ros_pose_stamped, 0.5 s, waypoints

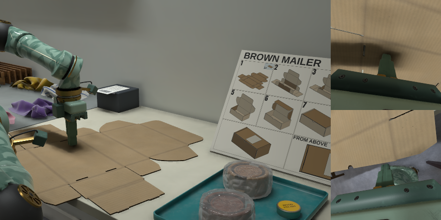R 309 -63 776, 28 31 -91, 19 -95 -26, 0. L 483 147 801, 0 0 -100, 19 -98 0, 0. Base. Camera 220 -890 1196, 46 84 -28, 88 -47 0
right_pose: {position: {x: 0.3090, y: -0.0627, z: 0.7760}, orientation: {x: -0.974, y: -0.073, z: -0.155, w: 0.147}}
right_gripper: {position: 0.0000}
left_pose: {position: {x: 0.4825, y: 0.1475, z: 0.8005}, orientation: {x: 0.996, y: 0.093, z: 0.001, w: 0.002}}
left_gripper: {position: 0.0000}
base: {forward: 0.0000, left: 0.0000, turn_left: 0.000}

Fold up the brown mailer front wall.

left_pose: {position: {x: 0.4837, y: 0.1482, z: 0.7915}, orientation: {x: 0.996, y: 0.093, z: 0.001, w: 0.001}}
base: {forward: 0.0000, left: -0.0001, turn_left: 0.000}
